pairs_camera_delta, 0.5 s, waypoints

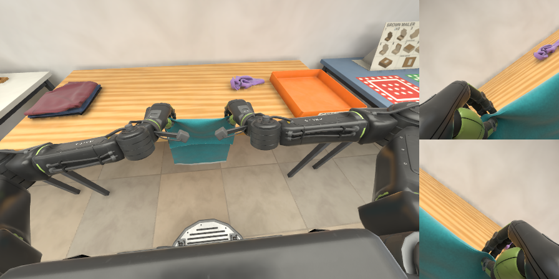R 74 -82 541, -15 16 98, -16 -98 14, 1, tips 16 43 122, 21 60 126, 4 59 125, -13 53 122, -28 55 109. L -142 -70 527, 5 13 99, 0 99 -13, 2, tips 17 -42 122, 22 -60 126, 4 -58 126, -12 -52 122, -27 -54 109. Base. Head -5 52. Camera 527, 0 -62 -79

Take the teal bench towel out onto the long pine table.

R: position x=+0 y=+1 z=-2 rotation rx=+0.2 ry=+0.0 rz=+0.0 grip=-1 thumb thumb_x=+0 thumb_y=+12 thumb_z=-5 index index_x=-1 index_y=-13 index_z=-4 middle middle_x=+1 middle_y=-5 middle_z=-3 ring ring_x=+0 ring_y=+0 ring_z=+0 little little_x=+0 little_y=+0 little_z=+0 | L: position x=+0 y=+1 z=-2 rotation rx=+0.2 ry=+0.0 rz=+0.0 grip=-2 thumb thumb_x=+0 thumb_y=-12 thumb_z=-5 index index_x=-2 index_y=+13 index_z=-4 middle middle_x=+0 middle_y=+7 middle_z=-3 ring ring_x=+0 ring_y=+0 ring_z=+0 little little_x=+0 little_y=+0 little_z=+0 | base forward=+43 left=+0 turn_left=+0.1
